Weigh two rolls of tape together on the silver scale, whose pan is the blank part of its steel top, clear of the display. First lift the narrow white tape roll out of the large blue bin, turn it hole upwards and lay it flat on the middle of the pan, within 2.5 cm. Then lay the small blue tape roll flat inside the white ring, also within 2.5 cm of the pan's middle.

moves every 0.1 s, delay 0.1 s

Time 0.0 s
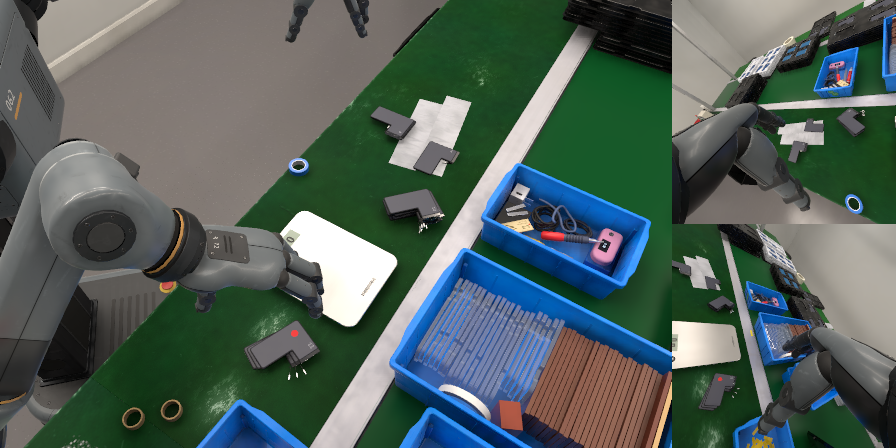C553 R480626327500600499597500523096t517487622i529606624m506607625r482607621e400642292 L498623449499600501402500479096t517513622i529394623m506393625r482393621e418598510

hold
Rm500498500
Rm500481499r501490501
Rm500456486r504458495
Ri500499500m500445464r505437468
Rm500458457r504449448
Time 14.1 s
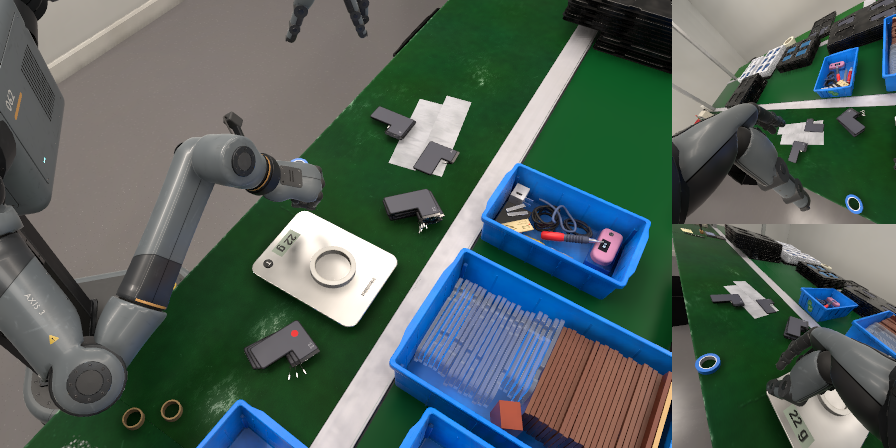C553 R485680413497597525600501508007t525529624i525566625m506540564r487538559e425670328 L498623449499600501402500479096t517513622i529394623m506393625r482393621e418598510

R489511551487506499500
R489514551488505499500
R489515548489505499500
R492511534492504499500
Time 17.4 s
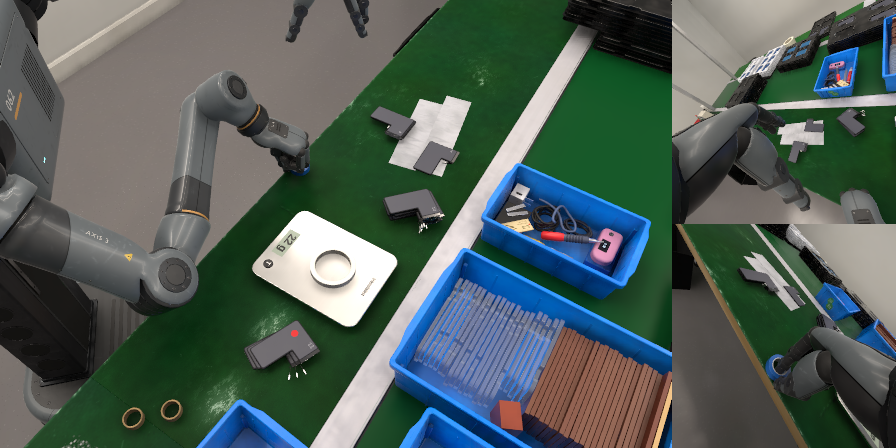C553 R479696442500600500600500495000t516538624i524556626m506544573r487540565e435670357 L498623449499600501402500479096t517513622i529394623m506393625r482393621e418598510

R499501500t503511496i499488495m500500497r500500497
R499497500t503511497m500500497r500500497
R499491499m500500497r500500497
R501477499
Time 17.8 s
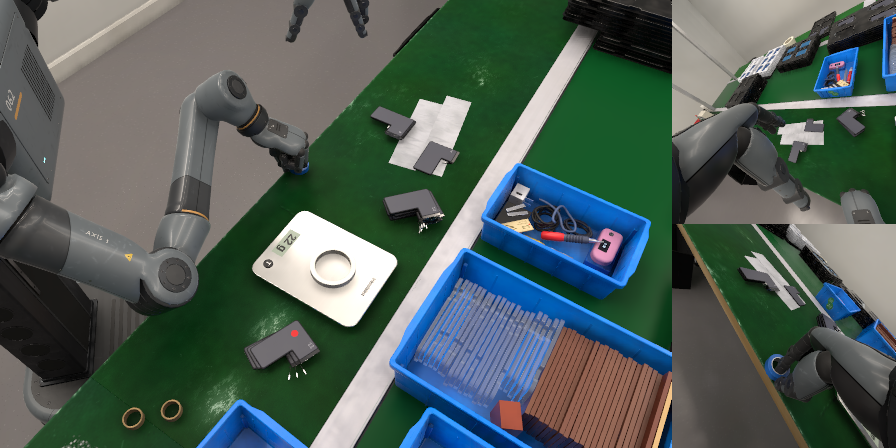C553 R478696442500600500600500495000t515538623i524555625m506544569r487540561e435670357 L498623449499600501402500479096t517513622i529394623m506393625r482393621e418598510

R502465498m500500497r500500497
R504463486
R508470472499500500500
R512483460t504511497m500500497r500501499e500496469
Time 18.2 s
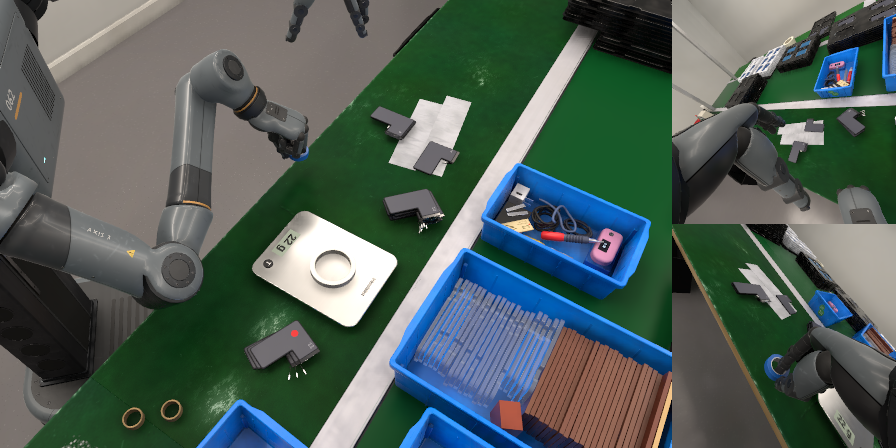C553 R480682438500600500600500495000t515538623i524555625m506544566r487540558e438667355 L498623449499600501402500479096t517513622i529394623m506393625r482393621e418598510

R514495452e494498460
R515500449e489499457
R515500450m500501499r500501499e486498459
R515499449e484496459
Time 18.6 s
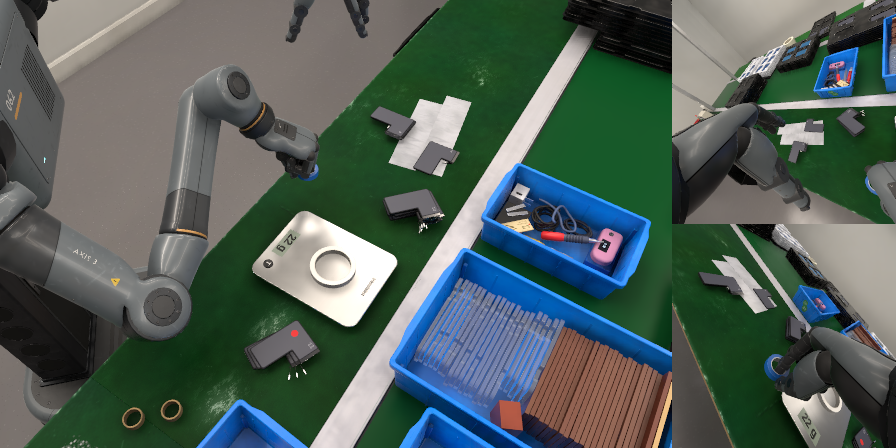C553 R486679417500600499600500495000t515539623i524555625m506544564r487541558e434667336 L498623449499600501402500480096t517513622i529394623m506393625r482393621e418598510

R515499450e483495461
R515500450
R516502450
R515507451
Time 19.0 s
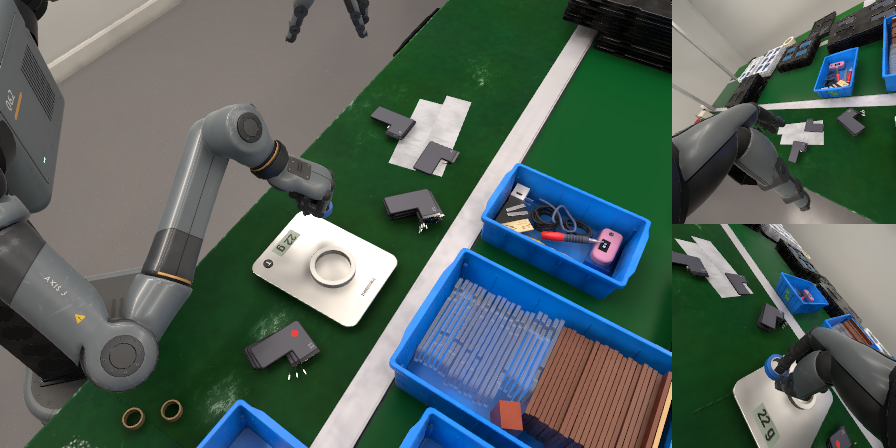C553 R493679394500600499600500495000t515539623i524555625m506545563r487542557e425664320 L498623449499600501402500479096t517513622i529394623m506393625r482393621e418598510

R513513456
R509514468
R505510484
R502506494
